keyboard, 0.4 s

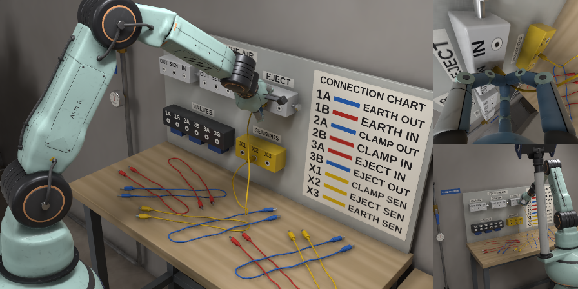R 122 559 1317, 27 65 71, -73 62 -29, 1, tips 0 -8 130, 8 3 133, -9 3 133. Base. Camera 880, 0 46 89, 100 0 0

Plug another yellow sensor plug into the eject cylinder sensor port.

> thumb 0 -9 4 index 13 7 6 middle -12 6 6
